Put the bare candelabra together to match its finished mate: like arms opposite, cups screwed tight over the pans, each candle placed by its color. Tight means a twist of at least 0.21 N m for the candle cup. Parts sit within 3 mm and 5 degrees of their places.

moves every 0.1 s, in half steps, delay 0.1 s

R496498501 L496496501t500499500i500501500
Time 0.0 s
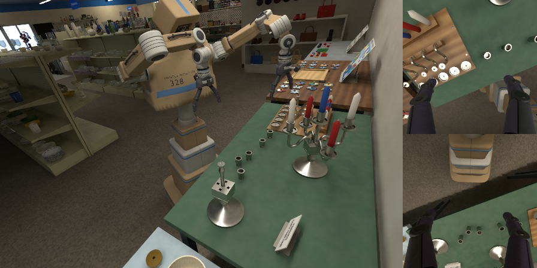C531 R494598480500600500585500552126t500426646i500574647e449521454 L593598497500600500415500448126t500575646i500426647e581520549

R493498498 L499498501t500497501i500505502
R486498494e489494494 L503500503500498500500t500493502i500510503
R474498483500498500500e475486484 L508506503500496500500t500497501i500504502e497498494
R459496472500496500500e462480475 L517512504500492500500t500487503i500520504e495496494
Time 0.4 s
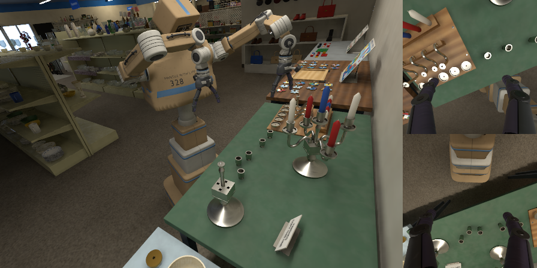C531 R493598479500600500585500552126t500426646i500574647e448520453 L594598497499600500415500447122t500570647i500432649e581520548

R447496464500494500500e449474470 L522516504499490499500t500499499i500499498e499500493
R437498457500494500500e436470471 L529520506499490499500t500499498i500498497
R435498454500494500500e429466475 L531522507499488499500t500497498i500497497
R435498454500494500500e429470478 L531522507500488500500t500490502i500514502
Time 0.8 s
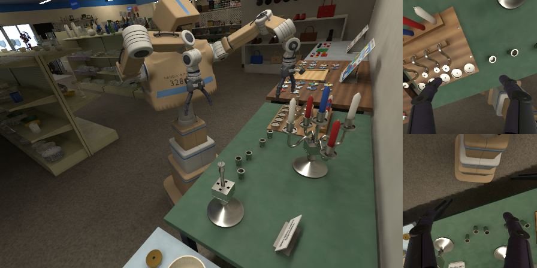C531 R482598471500600500583500555126t500426646i500574647e438515447 L599603497499600500419500442114t500566647i500435648e581520548

R432496454500494500500e431482474 L532522506501488499500t500496499i500502499
R432498457501494501500e434498471 L529522506500488497500t500496499i500508499
R430500455501494501500e432504472 L531522507499488499500t500494498i500504497
R432500457499494501500 L531522507499488499500t500492499i500507498
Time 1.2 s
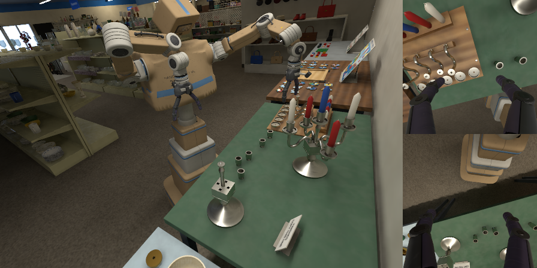C531 R468598461501600500581499559126t500426646i500574647e422511442 L606608499500600501425500434098t500559646i500444648e582524546

R433500458499494501500 L531522507499488499500t500492500i500510500
R430502458499494501500 L532522506499488499500t500492500i500506500
R427502461500492500500e424502490 L534522505500488500500t500493500i500511500
R426500462500492500500e425494500 L532522506501488499500t500494500i500506500
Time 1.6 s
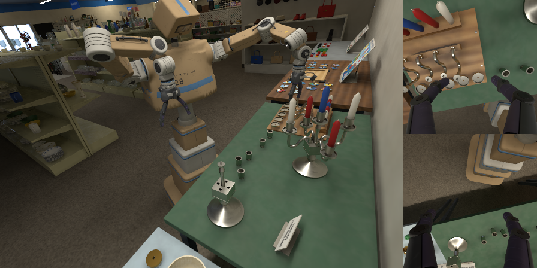C531 R455599452501600500578500563126t500426646i500574647e407512437 L614613500499600500431500428079t500548646i500453647e583528545

R428500465501492501500e429500502 L531522507500490497500t500494500i500511500
R427502463500492503500 L532522506499488499500t500494500i500506500
R430502464499492501500 L531522505499488499500t500493500i500511500
R428504462499492501500e431510510 L532524506499488499500t500489500i500506500
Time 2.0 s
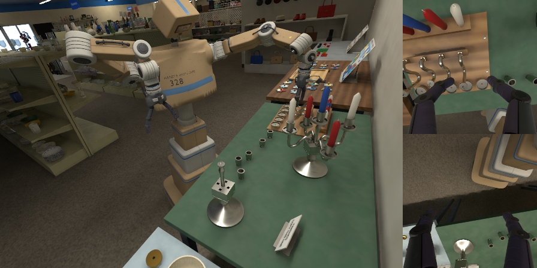C531 R440599444501600500574499567126t500426646i500574647e390513437 L621619501499600500437500422062t500541646i500463647e583534540

R435502467499494501500e441504515 L527520506499490499500t500488500i500505500
R445500474499494501500e453508513 L522516507499490499500t500494500i500505500
R460498482e467510505 L517508504t500495500i500505500
R474500489e484508501 L508506503501496499500t500497500i500505500e490526474
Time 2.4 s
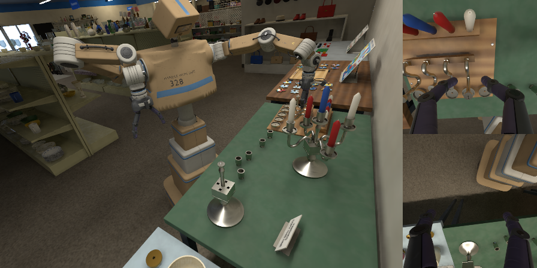C531 R428600438501600500570500571126t500426646i500574647e376515439 L627623501500600500443500418044t500530646i500469647e582540536

R486498494e496502498 L504502502t500493499i500509498e491520481
R494498500500498500500 Lt500485496i500520494e496512490
Lt500495499i500507499
R500498503500500500500 Lt500504501i500495502
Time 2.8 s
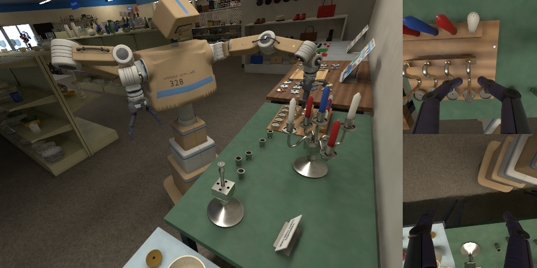C531 R425600436501600500570500572126t500426646i500574647e373517440 L628624501500600501444500417020t500519644i500483644e581543533

hold
Li500492502
hold
hold
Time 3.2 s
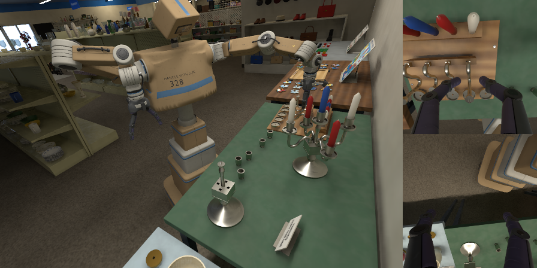C531 R426600436500600500570500571126t500426646i500574647e373517440 L628624501500600501444500417035t500526646i500474647e581543533

L496496504
R497496503 L493494507
R497494503
L494496505
L496496504
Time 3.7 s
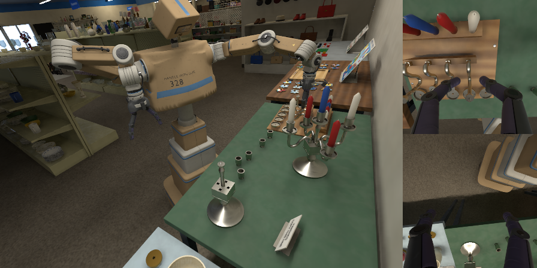C531 R425600436500600500570500571126t500426646i500574647e373517440 L628624502500600501444500417036t500526646i500474647e582543534

hold
hold
L497500503
L497504503t500499500i500501500
L498510504t500497499i500505498
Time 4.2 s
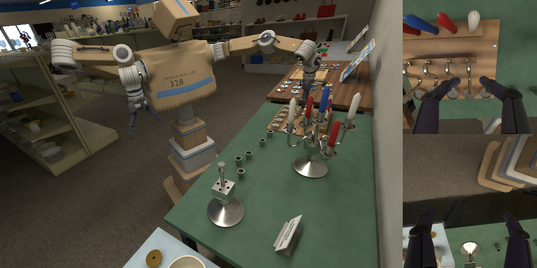C531 R425600436500600500570500571126t500426646i500574647e373517440 L628624502500600501444500417036t500526646i500474647e582543534

L500518503t500493498i500510497
L500526503t500497499i500505499
L501530501497500500500t500494499i500509498
L501532504t500502502i500496502
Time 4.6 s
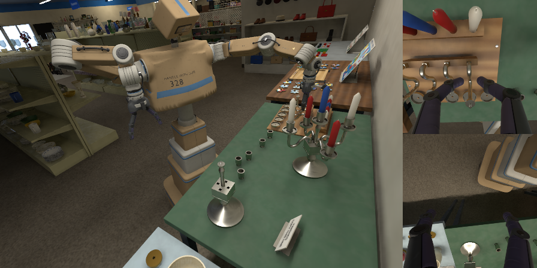C531 R425600436500600500570500571126t500426646i500574647e373517440 L628628502500600501444500417024t500522645i500481645e582546533

L501534504
L498530504
L497524503
R497498503 L497516503
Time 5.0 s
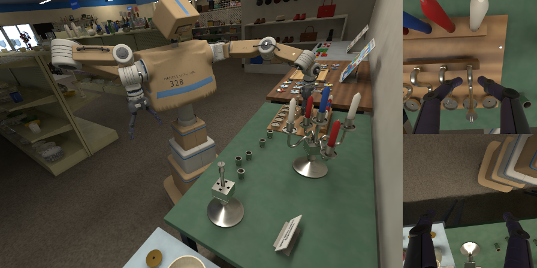C531 R425600436500600500570500571126t500426646i500574647e373517440 L629636502500600500444500417029t500523647i500478647e582550533

L496508501
L496502501
hold
hold
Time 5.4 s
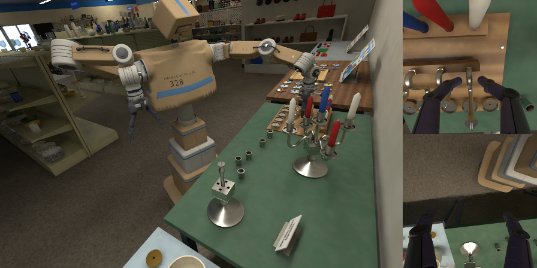C531 R425600436500600500570500571126t500426646i500574647e373517440 L629638502500600500444499417029t500523647i500477647e582552533

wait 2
Lt500494500i500505500
hold
Lt500494500i500505500
Lt500494500i500505500
Lt500494500i500505500
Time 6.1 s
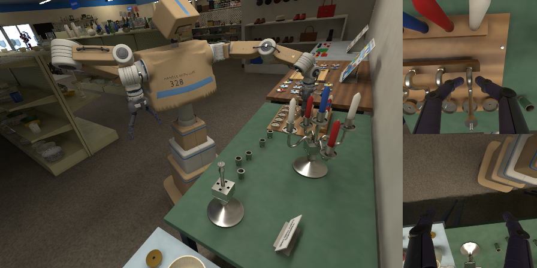C531 R425600436500600500570500571126t500426646i500574647e373517440 L629638502500600499444499417019t500518647i500482647e582552533

Lt500494500i500505500
Lt500494500i500505500
Lt500499499i500505500
Lt500491496i500512495
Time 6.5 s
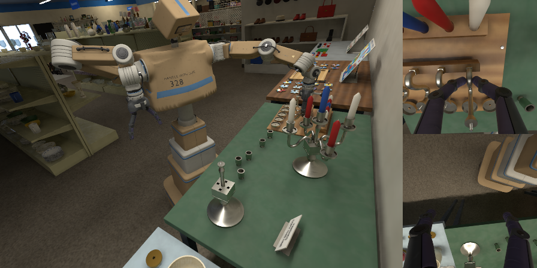C531 R425600436500600500570500571126t500426646i500574647e373517440 L629638502500600499444499417009t500512647i500486648e582552533

Lt500479488i500529483
Lt500468480i500542469
Lt500466478i500544467
hold
Lt500468479
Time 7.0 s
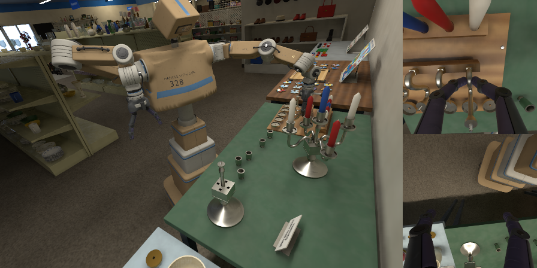C531 R425600436500600500570500571126t500426646i500574647e373517440 L629638502500600499444499417005t500510646i500488646e582553533

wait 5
L497494503
hold
hold
hold
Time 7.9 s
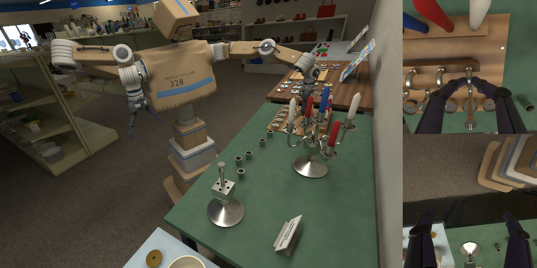C531 R425600436500600500570500571126t500426646i500574647e373517440 L629638502500600499444499417005t500510645i500488646e582553533

L496494504
L496492504
L496490504
L497488503
L496484501
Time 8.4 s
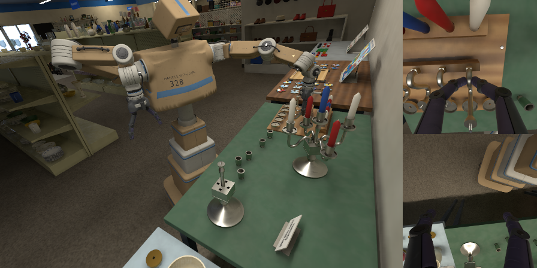C531 R425600436500600500570500571126t500426646i500574647e373517440 L629637502500600499444499417005t500510645i500488646e582552533

L494484503
R499498501 L496484504
L496484504
L496482504501500499500
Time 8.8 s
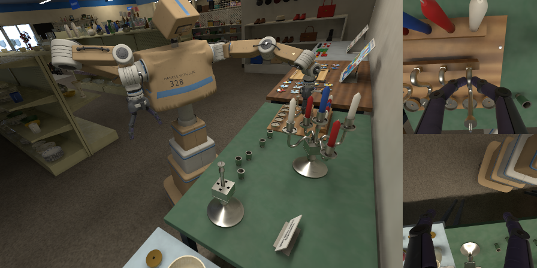C531 R425600436500600500570500571126t500426646i500574647e373517440 L629634502500600499444499417005t500510645i500488646e582550534

L496484504
L497484503
L497484503
L496484504
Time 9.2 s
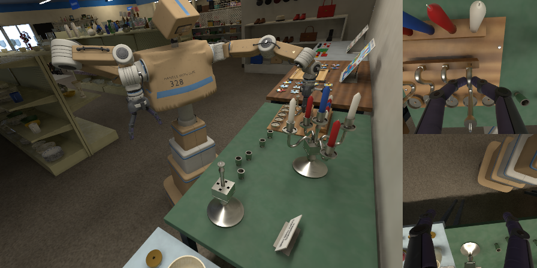C531 R425600436500600500570500571126t500426646i500574647e373517440 L629632502500600500443500418005t500510645i500488646e582548534

L496484504
L496484504
L497484503
L496486504
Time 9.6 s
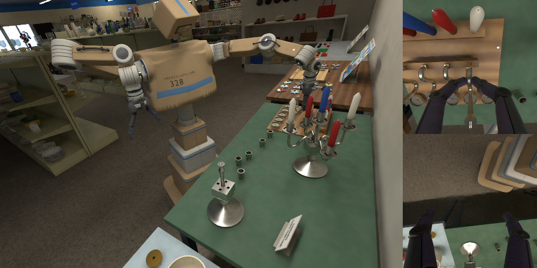C531 R425600436500600500570500571126t500426646i500574647e373517440 L629629502500600500444500417005t500510645i500488646e582546534

L494488503
L494490503
hold
hold
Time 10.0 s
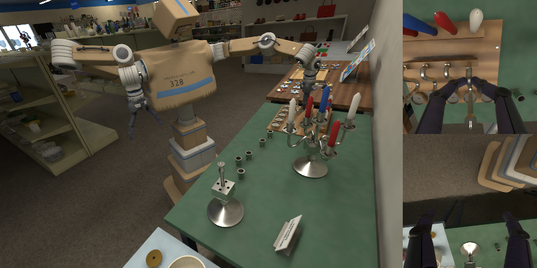C531 R425600436500600500570500571126t500426646i500574647e373517440 L629628502500600500443500417005t500510645i500488646e582545534

hold
hold
hold
Le494514487
L496498504
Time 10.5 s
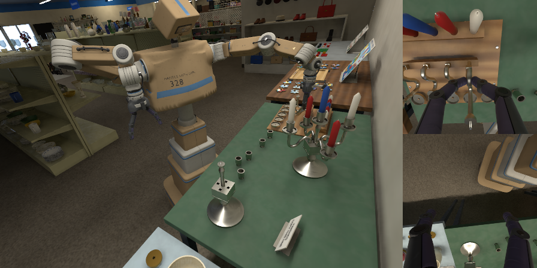C531 R425600436500600500570500571126t500426646i500574647e373517440 L629628502500600500443500417005t500510645i500488646e582545534

hold
Lt500469480i500544466
hold
hold
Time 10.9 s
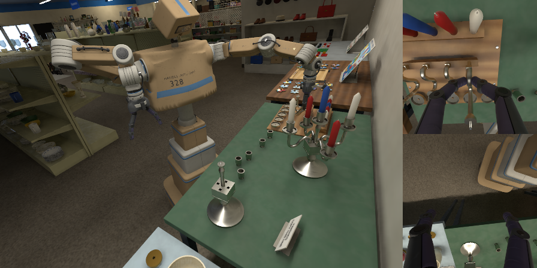C531 R425600436500600500570500571126t500426646i500574647e373517440 L629628502500600500443500418005t500510645i500488646e582547533

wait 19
L493488504
L493478504
L493462504
L490450504501500501500
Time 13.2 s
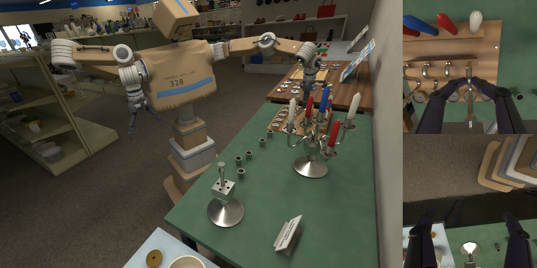C531 R425600436500600500570500571126t500426646i500574647e373517440 L629625502500600500444500417005t500510645i500488646e582545534

L481438503
L466436501500498500500
L450444502500496500500
L438450499501494501500
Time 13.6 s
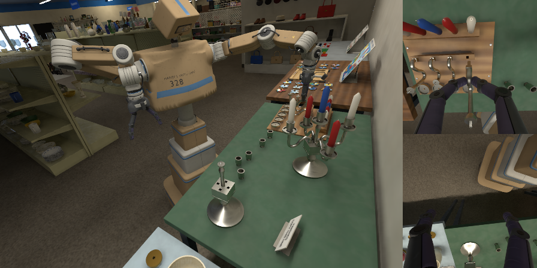C531 R425600436500600500570500571126t500426646i500574647e373517440 L625613501501600500444500417005t500510645i500488646e582537536

L432460496501494501500
L428464495e502462533
L428470495500496503500e497462527
L425472494500494503500e493464519
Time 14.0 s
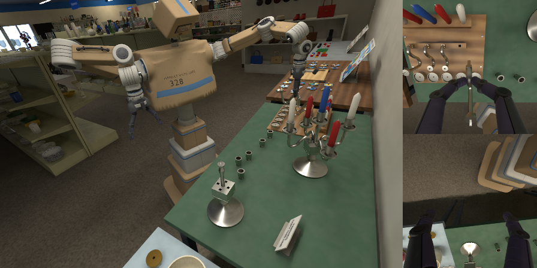C531 R425600436500600500570500571126t500426646i500574647e373516440 L612606500501600500447501415005t500510645i500488646e583528545

L424476496501492501500e491472514
L424476496501494501500e492478509
L425480497500494503500e493482507
L428484497500494503500e490478504
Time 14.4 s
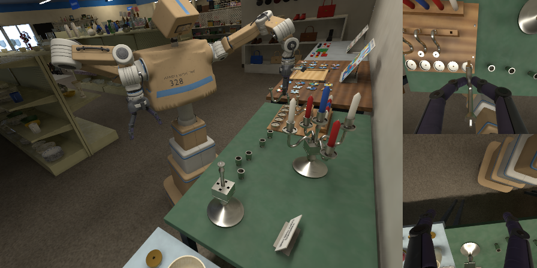C531 R425600436500600500570500571126t500426646i500574647e373516440 L596601499501600500451501413005t500510645i500488646e582521550

L426488499500494503500e489480499
L424490499501494501500
L422492500501494501500
L424492499499494501500e489486491
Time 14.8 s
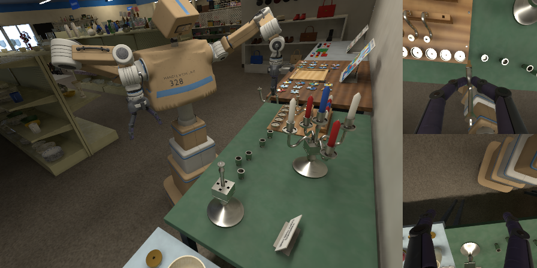C531 R425600436500600500570500571126t500426646i500574647e373516440 L581599498501600501455501411005t500510645i500488646e581517551

L423494501499494501500e484480491
L423494501500494503500e484482485
L425494503500494503500
L423494501501494501500
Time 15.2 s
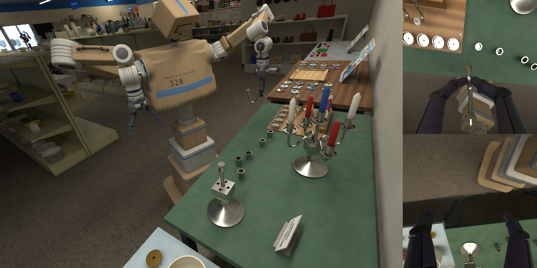C531 R425600436500600500570500571126t500426646i500574647e373516440 L566599498500600500459500409004t500510645i500488646e578514550

L423496501501494501500
L426494502
L426494502500494503500
L426494502499494501500
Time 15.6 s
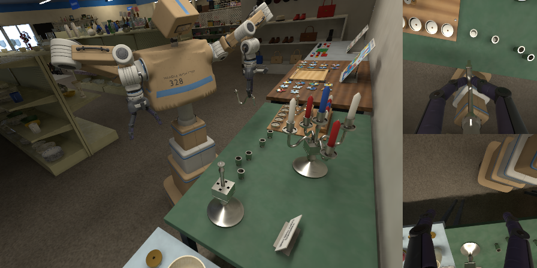C531 R425600436500600500570500571126t500426646i500574647e373516440 L550598498501600500462501407004t500510645i500488646e575512545

L425496503500494500500
L426496502501494501500e466488466
L438496502
L449494500500496503500
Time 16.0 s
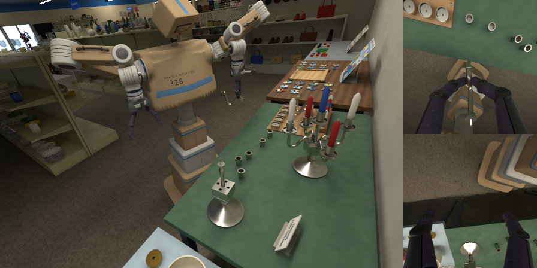C531 R425600436500600500570500571126t500426646i500574647e373516440 L535598497501600500467501406004t500510645i500488646e569509538

L467496502
L480496502
L491498502
hold
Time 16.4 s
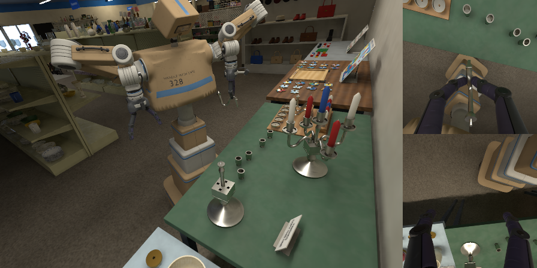C531 R425600436500600500570500571126t500426646i500574647e373516440 L528597497500600500468500405004t500510645i500488646e565508534

hold
hold
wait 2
L503496503
L505496503
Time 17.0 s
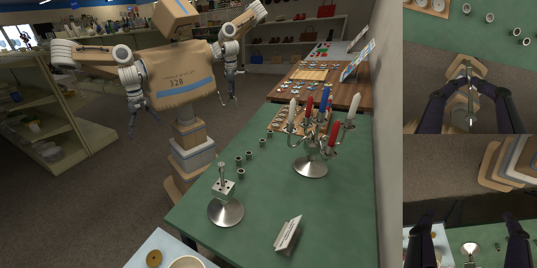C531 R425600436500600500570500571126t500426646i500574647e373516440 L528598497500600500468500405004t500510645i500488646e565509534

hold
hold
Lt500469481i500544465
hold
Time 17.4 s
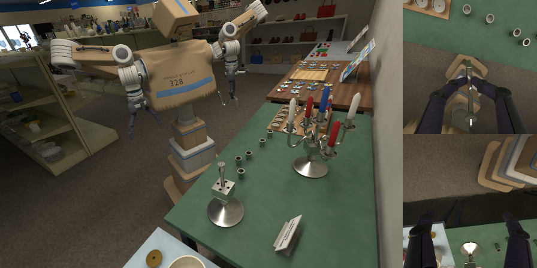C531 R425600436501600500570500571126t500426646i500574647e373516440 L529597497500600500468500405004t500510645i500489646e565509534

B502499499
B506495497
B512490493
B519486490
